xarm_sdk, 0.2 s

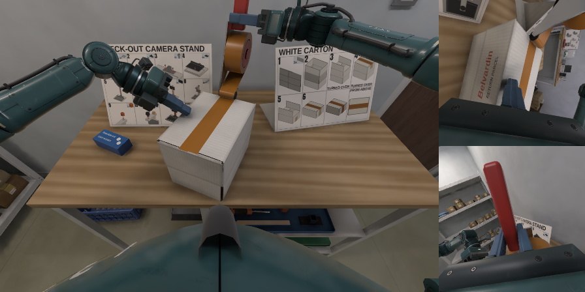R 664 -42 1228, 39 92 0, 90 -38 -20, 22. L 510 92 1054, 6 -76 -65, -27 -64 72, 0. Base. Head 0 48. Camera 107 0 1356, 67 0 -74, 0 -100 0
right.set_servo_cartesian([664.4, -42.2, 1228.3, -89.5, -78.7, -23.5])
right.set_gripper_position(169)
left.set_servo_cartesian([509.9, 92.4, 1053.8, 132.2, -14.1, -8.0])
left.set_gripper_position(0)
base.move(0.0, 0.0, 0.0)
head.move(0.1, 48.0)

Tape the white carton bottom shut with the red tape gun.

right.set_servo_cartesian([651.8, -37.0, 1228.3, -90.4, -83.6, -22.3])
right.set_gripper_position(1)
left.set_servo_cartesian([510.6, 92.2, 1049.4, 132.6, -14.0, -8.0])
base.move(0.1, -0.1, 0.0)
